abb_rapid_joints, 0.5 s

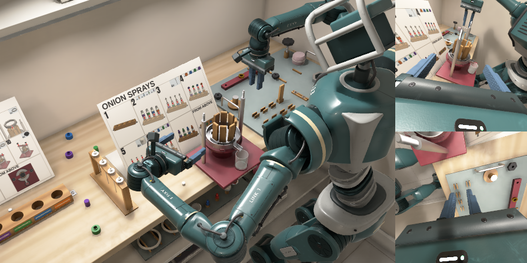R joints 107 19 -93 100 -74 89 -10, 406 -17 204, 0 0 -100, 100 0 0, 26. L joints 132 113 -131 104 -28 80 -85, 327 362 203, 25 -95 -21, -97 -25 0, 109. Torso joints 397. Base. Camera -398 887 1057, 58 -46 -67, -64 -77 -3
T_ROB_R: MoveAbsJ [107.3,18.9,-93.5,99.8,-73.6,89.2,-9.8], vmax, fine, tool0;
T_ROB_R: g_MoveTo 25.7;
T_ROB_L: MoveAbsJ [132.1,113.4,-131.1,104.0,-27.8,80.2,-85.5], vmax, fine, tool0;
T_ROB_L: g_MoveTo 108.5;
Set_torso [396.7];
Set_base [0.0,0.0,0.0];

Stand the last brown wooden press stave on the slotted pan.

T_ROB_R: MoveAbsJ [106.7,35.6,-96.6,107.2,-76.1,89.2,-19.6], vmax, fine, tool0;
T_ROB_L: MoveAbsJ [132.1,113.3,-130.7,104.1,-27.8,80.2,-85.1], vmax, fine, tool0;
Set_torso [394.6];
Set_base [-0.1,0.0,0.0];
